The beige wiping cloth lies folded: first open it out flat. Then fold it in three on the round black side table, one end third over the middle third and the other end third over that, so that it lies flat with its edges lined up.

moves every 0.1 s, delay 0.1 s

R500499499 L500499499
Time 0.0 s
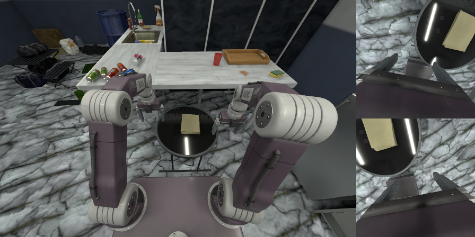C550 R563636344500600500600500502110e551539289 L461636366500600500600500502110e456549305

R500501499 L500501499
R500506499e500507500 L500506499e500507500
R500514499e500515500 L500514499e500515500
R499520500e500521500 L500520499e500521500
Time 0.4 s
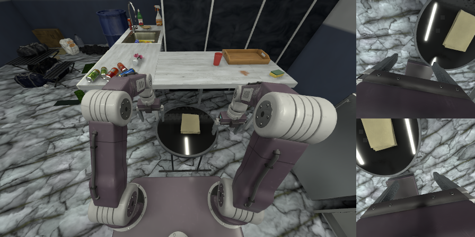C550 R563637344500600499600500502110e551538289 L461636366500600500600500502110e456548305

R499525500e500523502 L499525500e500523501
R500526499e500523502 L499527499e500523501
R500523499e500522501 L500524499e500522501
R500521499e500521500 L500520499e500521500
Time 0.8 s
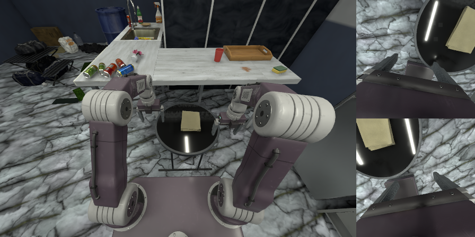C550 R563638344500600499600500502110e552538289 L461638366500600500600500502110e456549306

R500520499e500521500 L500519499e500521500
R500520499e500521500 L500520499e500521500
R500519499e500521500 L500520499e500521500
R499519499e500521499 L500519500e500521500
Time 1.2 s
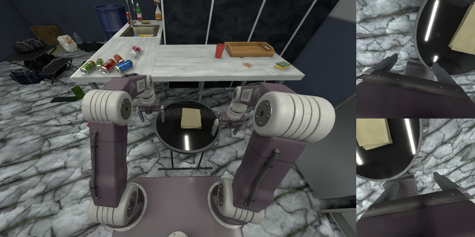C550 R563638344500600500600500502110e552538290 L461638366500600500600500502110e456549306

R499520499e500521500 L499520500e500522500
R500520499e500522500 L499521499e500522500
R500520500e500522500 L500520499e500522499
R500516500e500521498 L500516499e500521499
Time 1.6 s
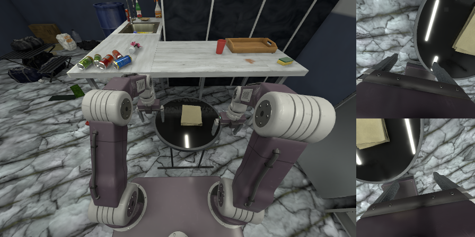C550 R563638344500600499600500502110e551538289 L461638366500600500600500502110e456548306

R500510499e499516498 L500510499e500515499
hold
hold
hold
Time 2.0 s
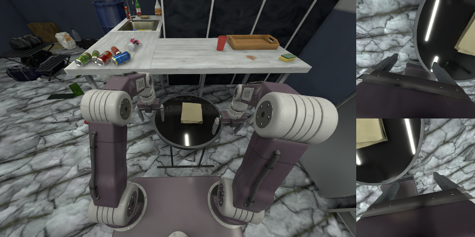C550 R563636344500600500600500502110e551539289 L461636366500600500600500502110e456549305

hold
hold
R490502507501493502495 L500500506500508499495
R481504514501485505490 L501500512500516499490
R476505518501482506500 L501500515500519499500
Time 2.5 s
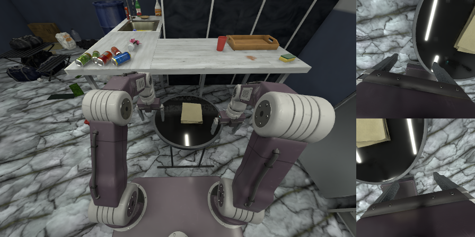C550 R561637346498600500600502509105e551539290 L461636368501600500600499495101e456550306

R477505518502482506496 L501500515501519499495
R477505518503482506500 L501500513501519499500
R477505518503482507495 L501500513501520499495
R476505518504482507500 L501500512501520499500
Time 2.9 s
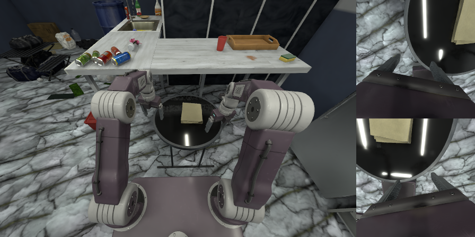C550 R551639353490599500593510534091e551542296 L462636374502600500595498468090e456554311

R476505518504482506495 L501500512501519498495
R477505518505482506500 L501500511501519498500
R477505518505482506496 L501500510501519499495
R477505518505482506500 L501500509502519499500
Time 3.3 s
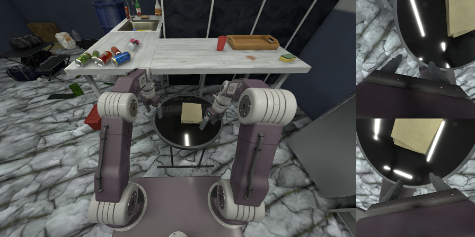C550 R541642361480598501580515558082e550546302 L462636379504600499582496442080e456559315

R477505518506482506495 L501500508502519499495
R477505517506483506500 L500500507501519499500
R477505517506483506495 L500500507501519499495
R477505518507483506500 L501500507501519499500
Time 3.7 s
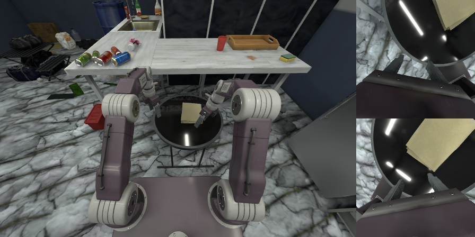C550 R532644368472596502561516577072e548550309 L463637382505600500563496422070e455562318

R477505518507483506495 L501500506502519499495
R477504518508483506500 L501500505502519499500
R477504518508483506496 L500500506502519499495
R477505518508484506500 L500500505501520499500
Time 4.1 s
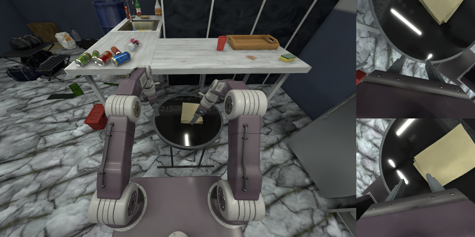C550 R522646376464593503538512592063e547556315 L463637385507600500539497408060e455566321

R477505517509484506495 L500501505501520498495
R477505518509484506500 L500500504502519498500
R478504517509485506500 L500500503502519499495
R486503510506491504500 L501500502502519499500
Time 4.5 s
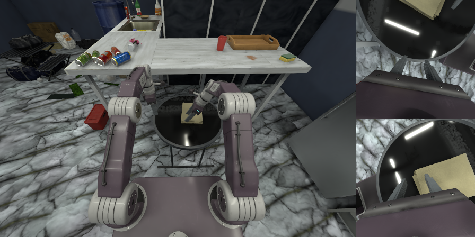C550 R514648382456590504518505598058e545563321 L463637387509600500514498401055e455570323

L501500502502518499500
R500499500501500500500 L500499501502511499500
hold
hold
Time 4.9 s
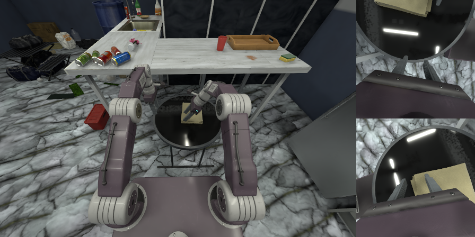C550 R510649385453588504509500600058e544566323 L463637388510599500491501400050e454572324

hold
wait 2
R500498499 L500498498
hold
hold
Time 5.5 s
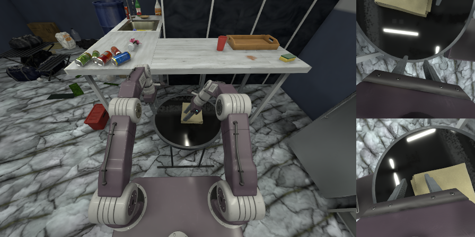C550 R510649385453588505510500600058e544565323 L463637388510599500491501400050e454571324

hold
R499513499
R497526500500500499500
R497525500
R499514500500501500489
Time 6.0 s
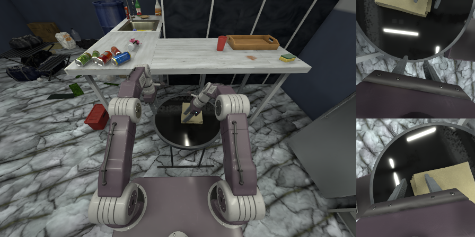C550 R510654385454588504510500600058e544568324 L463637388510599500491501400050e454571324

R500506501
R501501504501500500468
R501499508
R502499510500500500490
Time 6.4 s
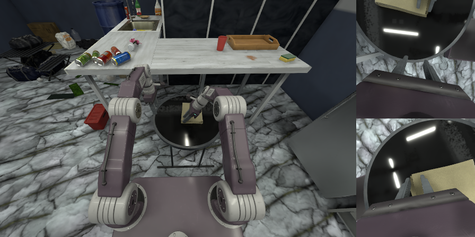C550 R509658386453588505510500599032e543570326 L463637388510599500491501400050e454571324

R501500510500500500490
R501500509500500500492
R501499508500500500492
R501499505500500500495
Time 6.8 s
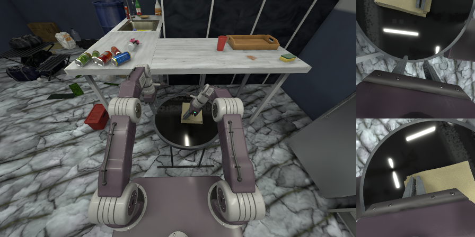C550 R510659390454589504510500600006e544575328 L463637388510599500491501400050e454571324

R501498503
R501494502
R504484505
R507475508
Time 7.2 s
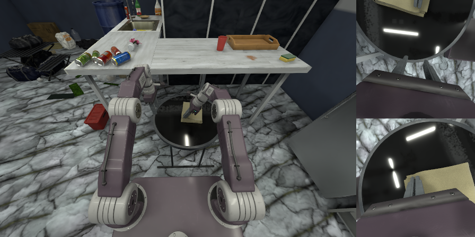C550 R510658392454589504510501600003e544577329 L463637388510599500491501400050e454571324

R506481506
R503492502
hold
hold
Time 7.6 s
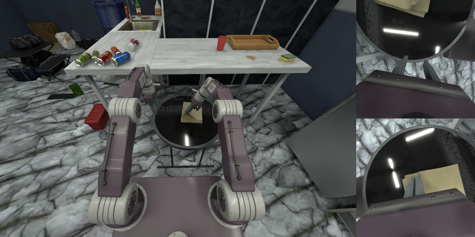C550 R512651395454589504510500600003e545578329 L463637388510599500491501400050e454571324

hold
hold
R499499499
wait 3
R503496501499506494500 L502499498
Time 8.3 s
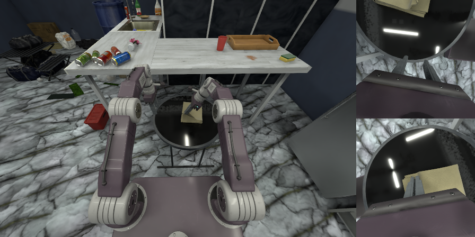C550 R512651395454589504510500600003e545578329 L463637388510599500491501400050e454571324

R506492503498511488500 L504499498
R508489504499514486500 L506499498
R509489504499515487500 L509500498
R510490504499516489500 L512500498
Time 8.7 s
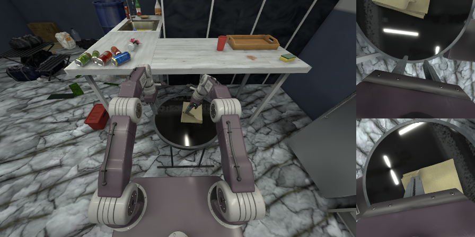C550 R514649396466594508522500597003e542575328 L465637387510599500491501400050e455570323

R511491504500517490500 L515499497
R512492505501518492500 L524500497500500496500
R513494505502519495500 L533501496499499492500
R514496505502519498500 L539502495499498488500
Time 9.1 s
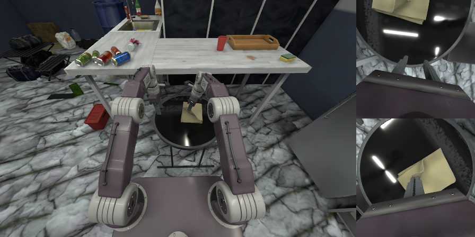C550 R519645398482597514545496589003e539571326 L471637387512599500491501400050e458570323

R515497505502519501500 L542503494499497484500
R515499505503519504500 L545504494499497482500
R515500505503519505500 L546505494499497482500
R516500504503519506500 L549507494499497484500
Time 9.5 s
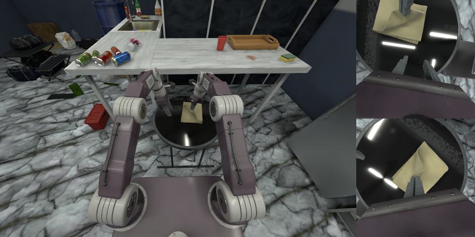C550 R525644401486597521567494574003e540568324 L489639385531595499495501400050e460569322

R516499504503518508500 L550511494499498487500
R516500504503517509500 L545520495499499492500
R515500504503517510500 L537527496
R515501504502516512500 L521520497
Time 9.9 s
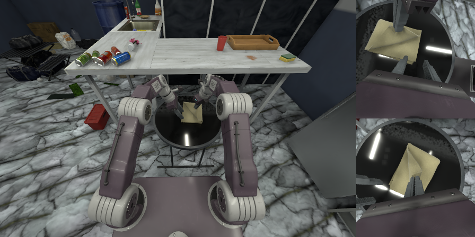C550 R531645403482594529584499554002e545564322 L508645383547588499498500400050e464571323

R514501503502514512500 L508508498
R509500502501509508500
hold
hold
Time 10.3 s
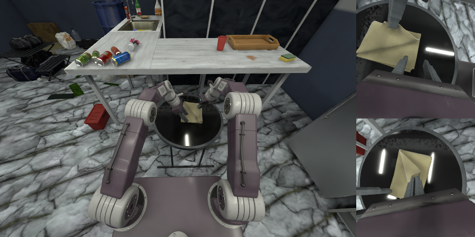C550 R536645405475590535592512537002e550563321 L514650382548588499498500400050e467573323

R499500499 L499499500
hold
hold
L497512501500501500500
L495523503
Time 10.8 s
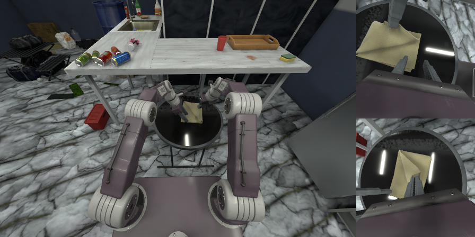C550 R536646405474590535592512536002e550563321 L514650383548588499498500400050e467573323

L495525503500501500500
L498518502501501500495
L499509501
L500503501500500500481
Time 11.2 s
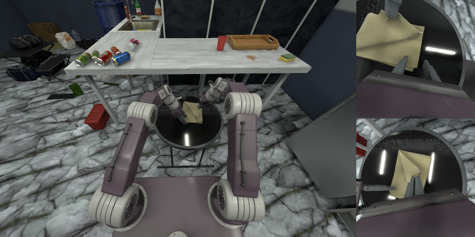C550 R536646404474590535592512536002e550563321 L512659384548588498496500400050e467579326

L500500504
L500499506500500500490
L500499508500500500490
L500499508500500500490
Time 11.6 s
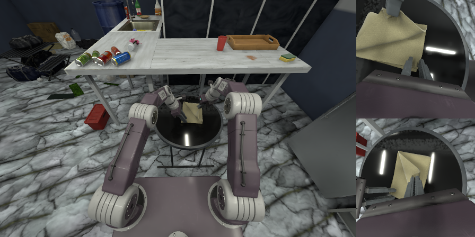C550 R536646405474590535592512536002e550563321 L512660386548588498496500400021e467582327

L500500508501500500490
L500499506501500500494
L500499503500500500494
L500498502
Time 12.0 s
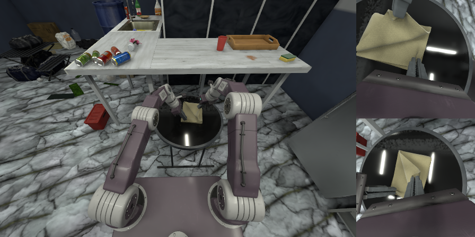C550 R536646405474590535592512536002e550563321 L512660389548588498496500400004e467588329

L499496501
L499490500
L498480500501500499490
L497474501
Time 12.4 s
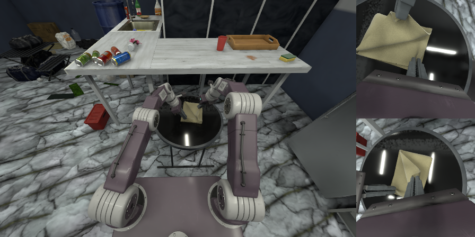C550 R536646404474590535592512536002e550563321 L512658390548588498496500400004e467590329

L497481501500500500500
L499492499
hold
hold
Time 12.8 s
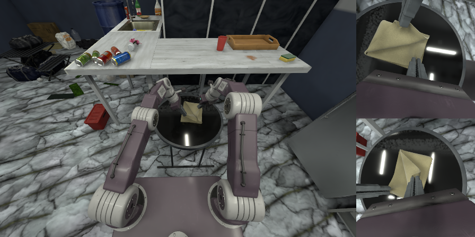C550 R536646405474590535592512536002e550563321 L512651391548588498496500400004e466588329

hold
R502491503502508502500 L491490504505498501500
R505484506504515504500 L483480509511496503500
R507479507505518505500 L478473510514496504500
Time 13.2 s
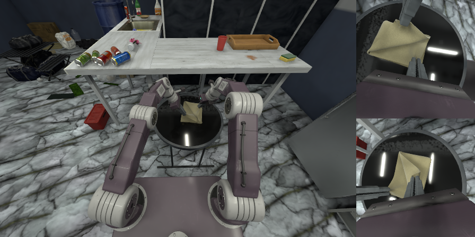C550 R537644405475589538594513530002e550562320 L509649392547588503498504400004e466585328

R507478508505518506500 L479473510514496504500
R507478510505518506500 L480473512513496504500
R506477510506518507500 L480473513513496504500
R505476510506517507500 L482472514514496504500
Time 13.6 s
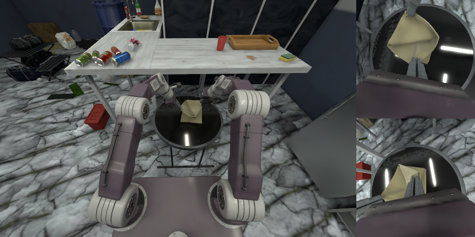C550 R540635409479584550598520506002e550557316 L501638397542588522502523403004e462567321

R505475511506517508500 L483472513514496504500
R505475511506517509500 L485471514514496504500
R505474511507517509500 L486471515513496503500
R505474511507516509500 L488471515513496503500
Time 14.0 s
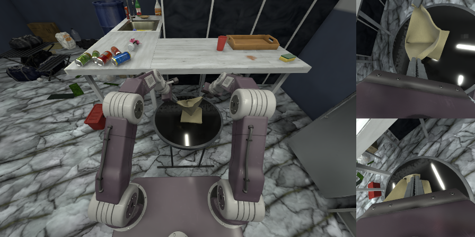C550 R542625414483577561593533485002e549553312 L494627403536584541506541409004e461558314

R504473511507515510500 L489470515514496503500
R503472512507515511500 L491469516514496503500
R503471512507515511500 L493469516514496503500
R503471513507514511500 L495469517514496503500
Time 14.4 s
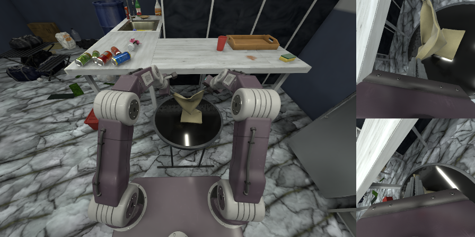C550 R544614419487569571582548469002e549551309 L490615409530576557509558419003e460552308

R503471513507514512500 L496468518515496503500
R503469514508513513500 L496467518514496502500
R502468514508513513500 L496466519514496502500
R502467514508512513500 L497466519515496502500
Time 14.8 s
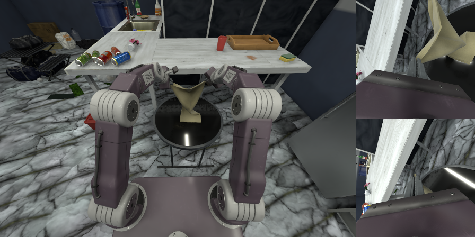C550 R545603425490559580565564460002e548550308 L488602417524565573510573432003e460550305

R502466514509512513500 L497466520515496503500
R502465515509511514500 L497465521514496502500
R501464516509511514500 L497465521514496502500
R501464516509510515500 L497464522515496502500
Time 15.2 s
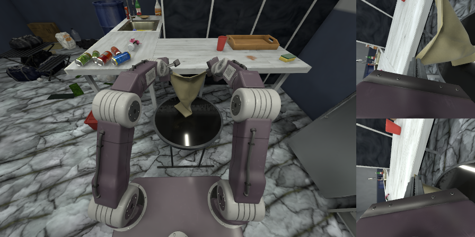C550 R546591431494550586547578459002e548550308 L487590425518552583510583446003e462550305

R501462516509510515500 L497463522515497502500
R501461517509509515500 L497462522515497502500
R500461517510508515500 L497461523515496502500
R500460517510508516500 L498461524515496502500
